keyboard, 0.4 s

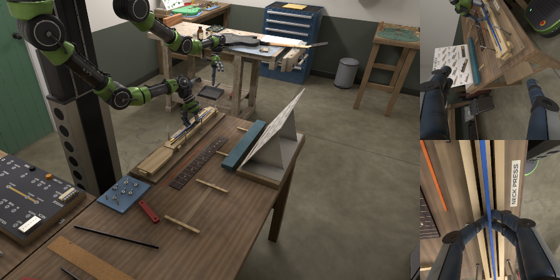R -90 860 1373, -6 100 5, -88 -8 46, 1, tips 0 -10 145, 12 8 146, -12 8 146. L 56 739 1748, 7 52 -85, -27 83 49, 126, tips 0 75 145, 12 -74 147, -12 -74 147. Base. Camera 1787, 1 57 82, 100 -2 0

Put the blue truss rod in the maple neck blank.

R> z7 thumb 0 -11 2 index 0 10 3 middle 0 10 3
